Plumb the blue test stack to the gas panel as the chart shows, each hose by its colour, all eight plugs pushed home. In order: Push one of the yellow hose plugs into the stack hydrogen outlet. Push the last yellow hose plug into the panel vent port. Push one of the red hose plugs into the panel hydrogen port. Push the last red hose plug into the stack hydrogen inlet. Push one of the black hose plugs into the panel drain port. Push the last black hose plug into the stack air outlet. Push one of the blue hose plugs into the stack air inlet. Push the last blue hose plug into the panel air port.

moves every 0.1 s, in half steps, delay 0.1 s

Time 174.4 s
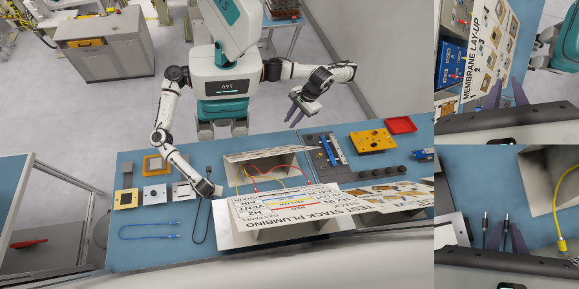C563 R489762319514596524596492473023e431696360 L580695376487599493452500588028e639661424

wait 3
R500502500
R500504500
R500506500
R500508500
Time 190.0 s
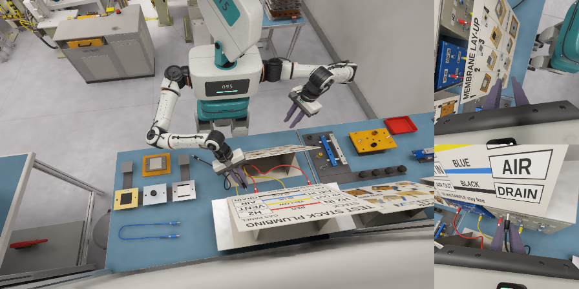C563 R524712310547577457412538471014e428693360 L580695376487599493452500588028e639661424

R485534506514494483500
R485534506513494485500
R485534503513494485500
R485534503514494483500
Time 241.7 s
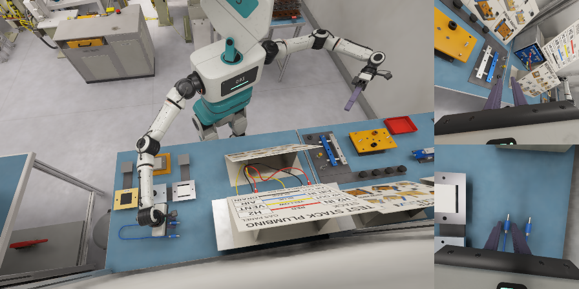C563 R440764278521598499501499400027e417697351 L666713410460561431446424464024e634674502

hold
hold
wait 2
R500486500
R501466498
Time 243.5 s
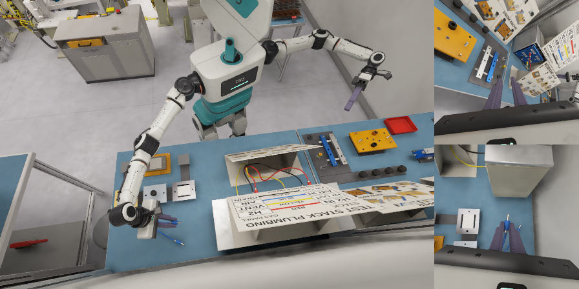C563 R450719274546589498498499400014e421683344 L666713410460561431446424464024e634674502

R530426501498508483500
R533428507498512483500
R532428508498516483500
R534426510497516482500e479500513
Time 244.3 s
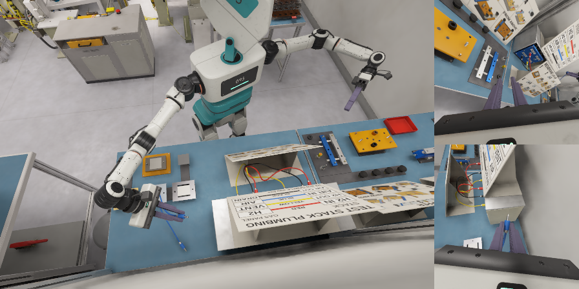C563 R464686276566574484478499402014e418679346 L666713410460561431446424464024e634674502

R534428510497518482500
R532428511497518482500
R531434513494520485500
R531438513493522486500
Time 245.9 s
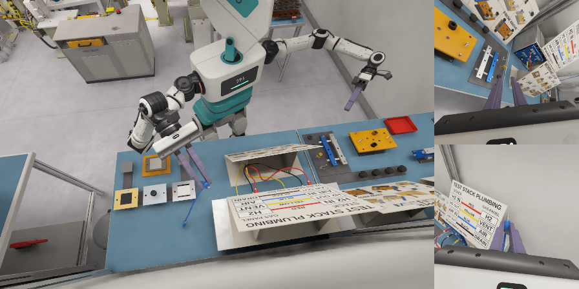C563 R489636290550542424417500445014e419673345 L666713410460561431446424464024e634674502

R519476534494528495500e533466485
R518484535494530498500e526458490
R515488538494530498500e526452493
R514490540496528499500e528448494
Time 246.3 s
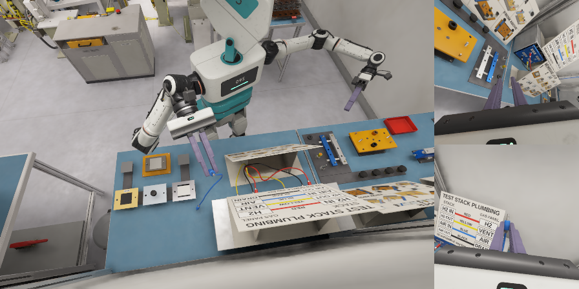C563 R493630297533536413406501465014e427666341 L666713410460561431446424464024e634674502

R515490541496526499500e511428509
R514492540496526499500e493408528
R509494533496522499500e489412535
R507496524498516499500e492430532
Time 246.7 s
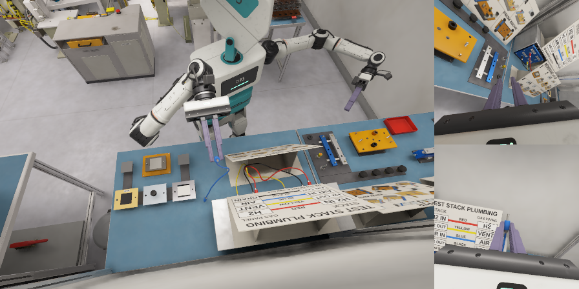C563 R496628306514532406401501486014e430650343 L666713410460561431446424464024e634674502

R503498513498510499500e496456520
hold
hold
hold
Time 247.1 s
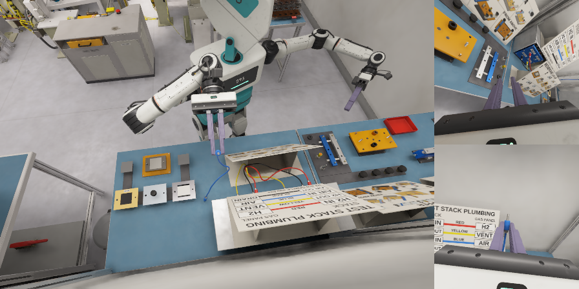C563 R497627310506530405400502495014e429640348 L666713410460560431446424464024e634674502

hold
hold
hold
hold
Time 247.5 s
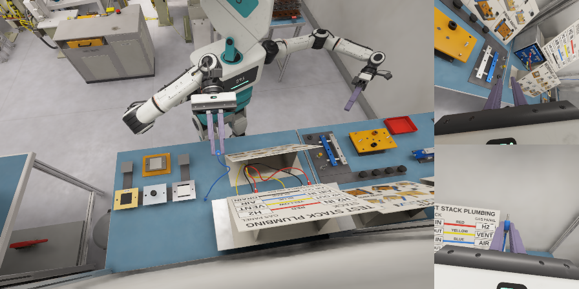C563 R497627310506530405400502494014e429640348 L666713410460561431446424464024e634674502

R507512498e501504506 Le500514500
R515528494e498500509
R525542492e498494509
R530552489503500500500e501488506
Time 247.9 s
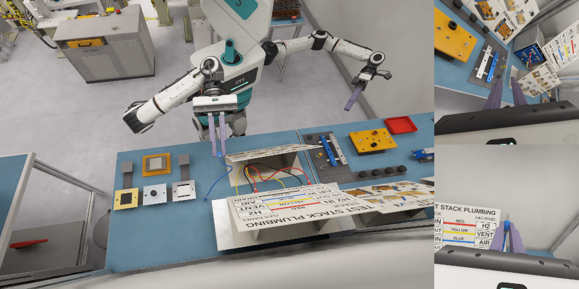C563 R499630309506530405400501495014e428640349 L666713410460561431446424464024e634676501

R531560487e504494501
R534560487503498500500
R540558486504496501500
R543554486509494502500
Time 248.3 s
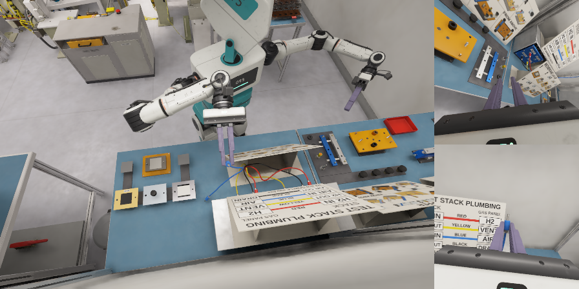C563 R506642306506531405400502494014e430639348 L666713410460561431446424464024e634676501

R545552486512492502500e524506486
R548550485513492500500
R551548485514490501500
R551548482514490501500
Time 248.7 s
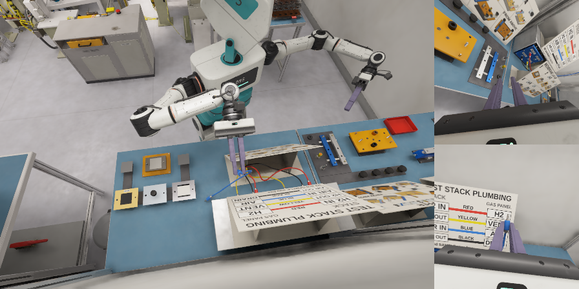C563 R516654303510539408401501490014e436641345 L666713410460561431446424464024e634675501

R551548485514490501500
R550546487514488501500
R551546488514488501500
R552546491516488503500
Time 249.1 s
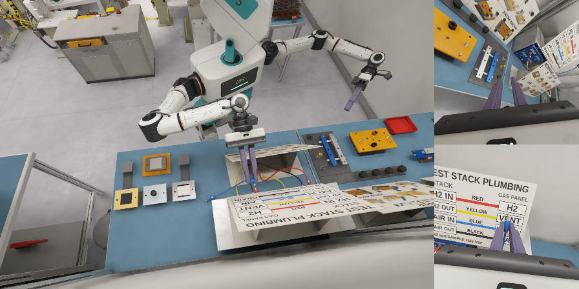C563 R527664300516549414402501482014e442644342 L666713410460561431446424464024e634675501

R552542499517486501500
R550538508518486500500
R551534514521484499500
R551532516523482501500
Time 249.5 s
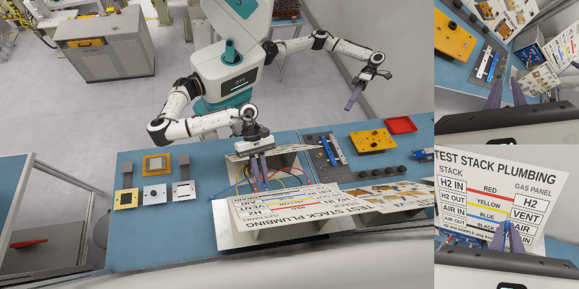C563 R538674299523560423404502473014e448647339 L666713410460561431446424464024e634675501

R552534519523482501500
R552532519521484499500
R550532521520484501500
R550532521520482501500
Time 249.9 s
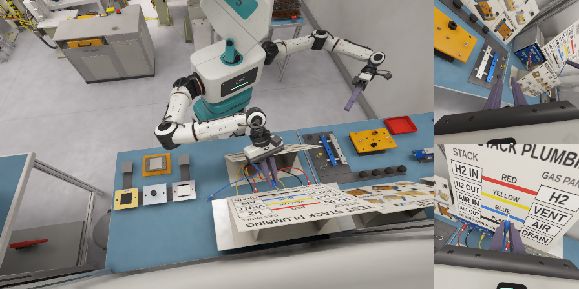C563 R550681303531572438408507462014e455650338 L666713410460561431446424464024e634675501

R550532521521484499500
R549534519521486499500
R548536521520490501500
R545540524519494505500e547506503
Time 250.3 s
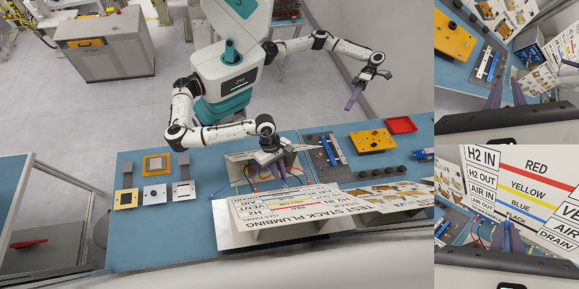C563 R560688307537581455413513453014e462654337 L666713410460561431446424464024e634675501

R542544524516502508500
R538548526514508509500
R537552528512512510500
R537552528513514513500
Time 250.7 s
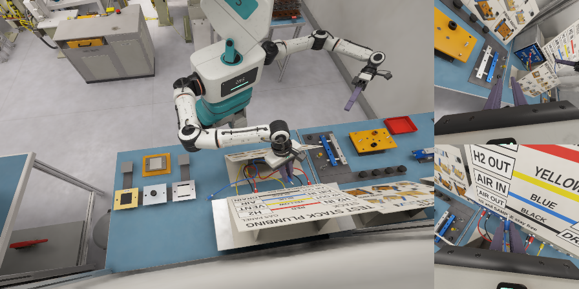C563 R570698313532588466412514455014e474656338 L666713410460561431446424464024e634675501

R536552529513514513500
R534548528512512510500
R529538521511510509500
R521528515508506506500
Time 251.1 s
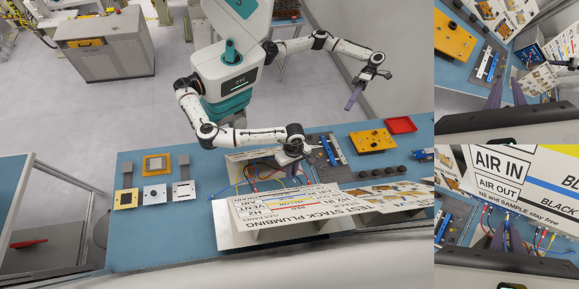C563 R578709319520594472407510465014e489659342 L666713410460561431446424464024e634675501

R512514507503504503500
hold
hold
hold
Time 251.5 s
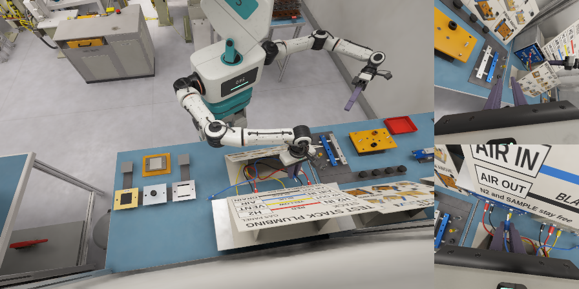C563 R581713320516595475405508469014e495661345 L666713410460561431446424464024e634675501

R500510500502502501500
R500522500503506503500
R503536500506510502500
R504542498506514502500
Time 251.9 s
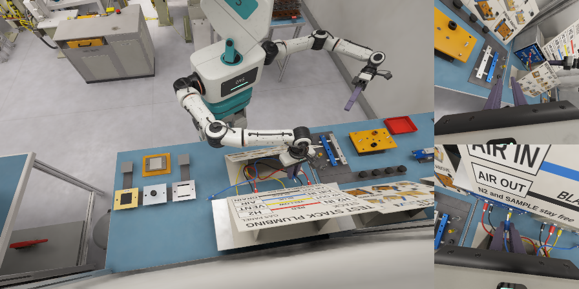C563 R581715320515596476405507471014e496662345 L666713410460561431446424464024e634675501

R503546497505514504500
R503546497505512504500e518516510
R502546494505510504500
R504542493503508503500
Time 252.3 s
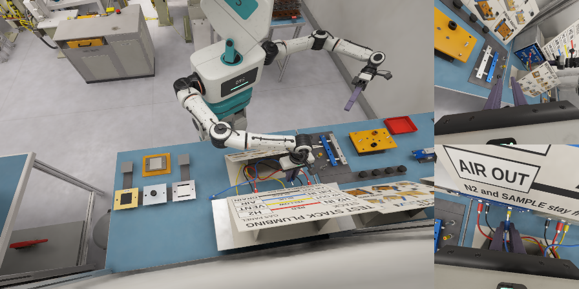C563 R581725320510597479402506481014e500666347 L666713410460561431446424464024e634676501

R504536493502506501500
R502524494500504500500
R500512497
hold
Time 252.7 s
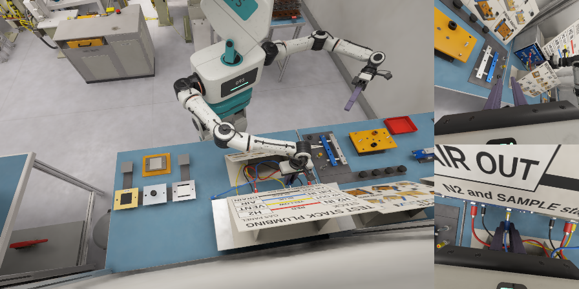C563 R582733318507598480401504486014e503670349 L666713410460561431446424464024e634676501

R500500500
hold
hold
hold
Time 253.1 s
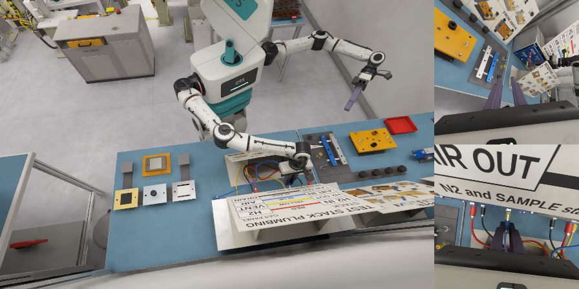C563 R582734318507598480401505486014e502670348 L666713410460561431446424464024e634676501

hold
hold
R501500498
R503500500
hold
